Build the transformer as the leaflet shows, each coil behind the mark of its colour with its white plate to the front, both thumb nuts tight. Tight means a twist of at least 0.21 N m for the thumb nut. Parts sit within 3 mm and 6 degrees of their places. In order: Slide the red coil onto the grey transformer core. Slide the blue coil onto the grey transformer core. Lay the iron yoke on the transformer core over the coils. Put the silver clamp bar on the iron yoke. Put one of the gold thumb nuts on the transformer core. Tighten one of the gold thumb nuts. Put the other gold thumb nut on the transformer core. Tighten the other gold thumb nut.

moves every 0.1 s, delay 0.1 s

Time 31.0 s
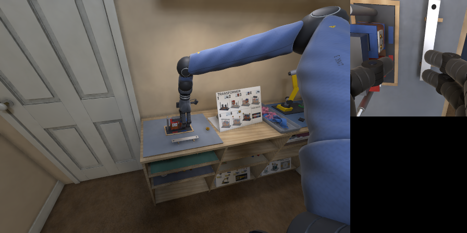C536 R514627397500600501522501402041t500467676i515531678m485531678e609502360

R507540479e508524507
R504532486
R502520491
R500509495
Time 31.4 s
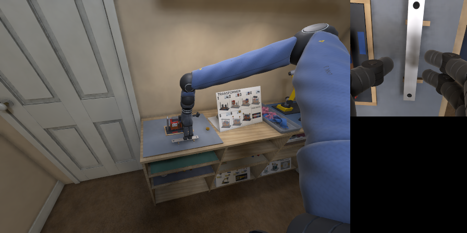C537 R517643389500600500522500402041t500467676i515531678m485531678e612512363

hold
hold
R499507500
R500515500
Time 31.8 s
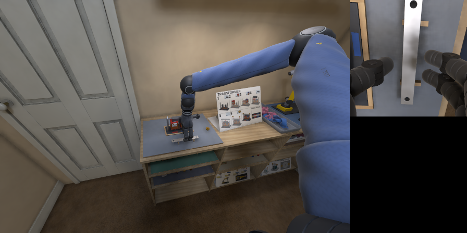C536 R517645388500600500522500402041t500467676i515531678m485531678e612513363

R500517499
R499512499
R499506499
hold
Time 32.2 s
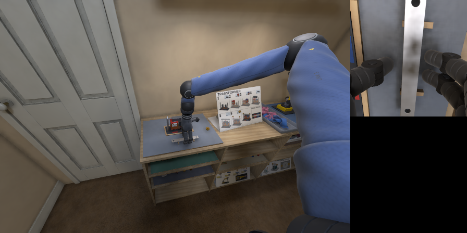C537 R517652388500600500522500402041t500467676i515531678m485531678e612518365

Rt500500501
hold
Rt500503500i500497500m500497500
Rt500511500i500489500m500489500
Rt500512500
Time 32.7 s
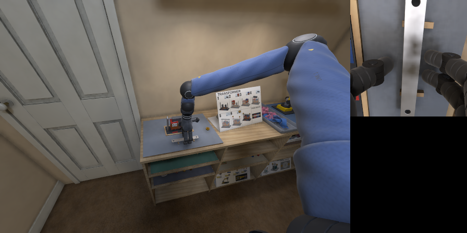C536 R518652389500600500522500402036t500470677i515528678m485528678e612518365

Rt500512500i500489500m500489500
Rt500502498i500500499m500500499
Rt500513495i500491497m500491497
Rt500522490i500485494m500485494
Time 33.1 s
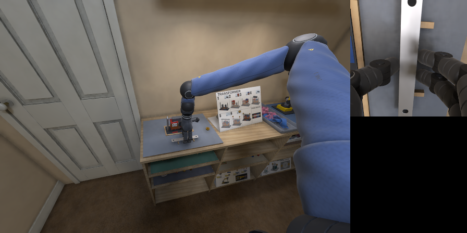C536 R518652389500600500522500402022t500477677i515521678m485521678e612518365

Rt500523491i500482494m500482494
Rt500521491
hold
R499496499501500501500
R499487499e503494496
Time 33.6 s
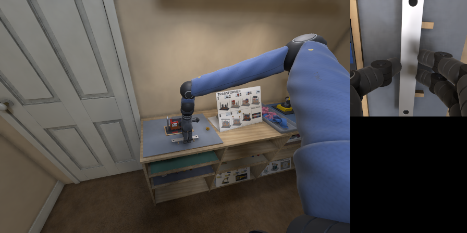C537 R518652388500600500522500402018t500479675i515520677m485520677e612518365

R499476501e502486494
R497464506
R494455513
R492450520500501499500
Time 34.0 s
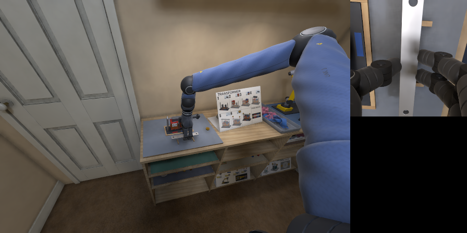C537 R517643390499600501522501403018t500479675i515520677m485520677e613513363

R489450526e487475495
R486453531e481476497
R485457535e478480500
R485471537e476489505
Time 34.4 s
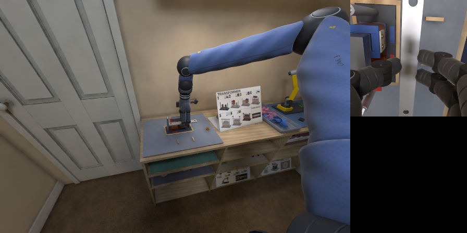C536 R513622401499600501521501402018t500479675i515520677m485520677e608501360

R486486536e475497509
R489502526e480505510
R493509515
R497508505
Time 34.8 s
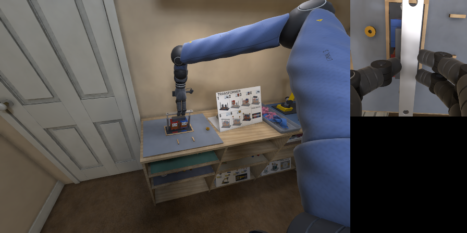C537 R507615416500600500521500402018t500479675i515520677m485520677e598499363

R499502500
hold
hold
hold
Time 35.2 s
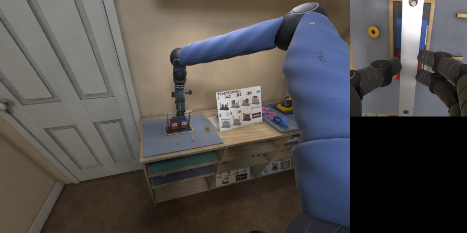C537 R506617418500600501521501402018t500479675i515520677m485520677e597500364

hold
R500499499498500500500
R500498498495499499500
R499499498495499499500
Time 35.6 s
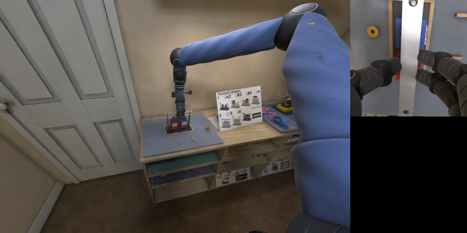C537 R507618418500600497522497403018t500479675i515520677m485520677e595500364

R498500499
R499502498
R500502498
R499503499
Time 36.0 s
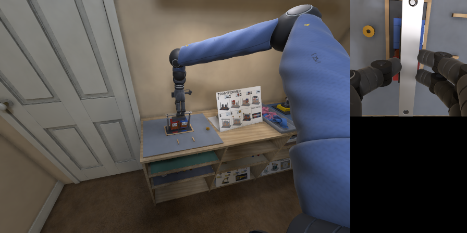C537 R507619417501600495522495403018t500479675i515520677m485520677e594501365

R499503499
R499504499
R499504498
R499504498
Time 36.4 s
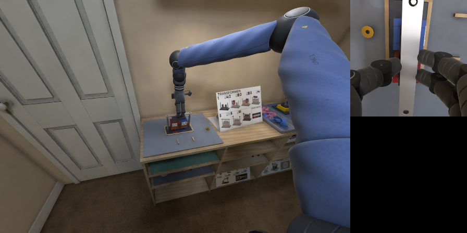C537 R506621417501600495522495403018t500479675i515520677m485520677e594502366

R500503499
R500503499
R499503499
R499504498t500520492i500482493m500482493
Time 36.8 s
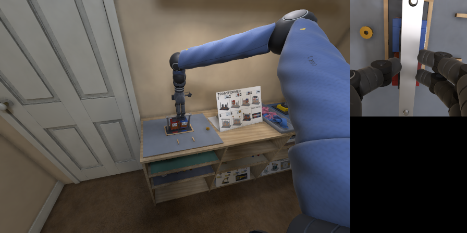C537 R506623417501600495522495403018t500479675i515520677m485520677e594504366

R499504499
R499502499
R500498498
hold
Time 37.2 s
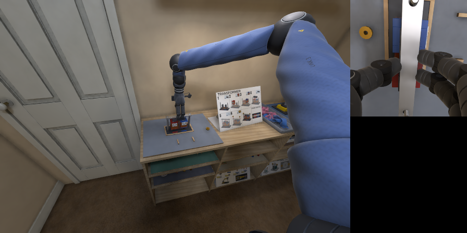C537 R506624418501600495522495403018t500479676i515520677m485520677e594505367

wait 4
Rt500512495i500490496m500489496
R499499499t500502499i500498499m500498499
Rt500499500i500501500m500501500
Rt500498500i500503500m500503500
Rt500497500i500503500m500503500
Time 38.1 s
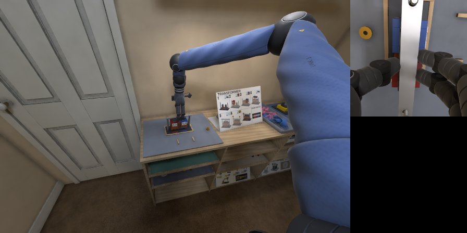C537 R506624417501600495522495403021t500477676i515521677m485521678e594504366

R499499498t500494500i500506500m500506500
Rt500491500i500508500m500508500
Rt500493500
hold
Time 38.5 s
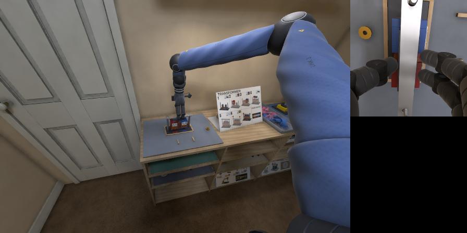C537 R506624417501600495522495403032t500472676i515526677m485526678e594504366

Ri500502501
Rm500501501
Rt500500501
R499499499
hold
R500495499
R500485499
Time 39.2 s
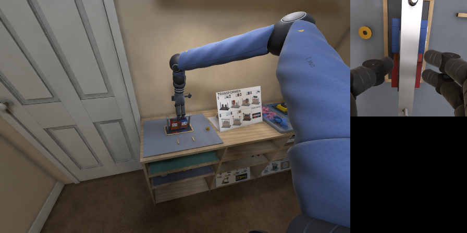C537 R506624417501600495522495403040t500468677i515531678m485531678e594505366

R504477498501499500500
R514474497503495500500
R528478496504490500500
R543484497503487500500e537491481
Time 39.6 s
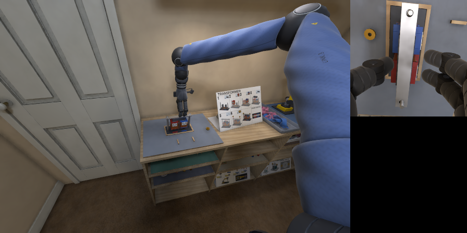C537 R511615417501600498527498404040t500468677i515531678m485531678e598500363

R553492497501484500500e541496480
R555502497500482500500e540502481
R553511497500481500500
R551519496500480499500
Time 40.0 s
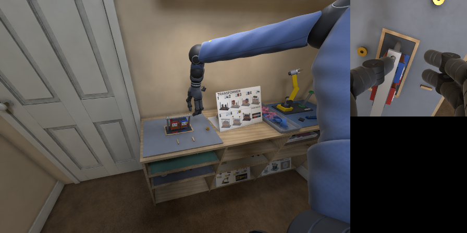C536 R533614417500600500551500414040t500468677i515531678m485531678e616498355

R547525496500481499500
R542534497500482499500e525517492
R535539497500482499500e523524496
R527539497500484499500e522535501
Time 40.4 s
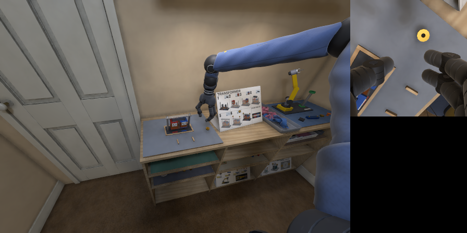C536 R553628416500600500573500432040t500468677i515531678m485531678e630504349

R520536498500488500500
R512528498500492500500
R505516498501495500500e506518502
R501506498e504514502
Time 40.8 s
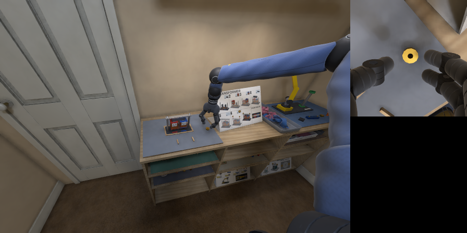C537 R561643415500600499584499445040t500468677i515531678m485531678e636515349

Re502507501
hold
hold
R499508501
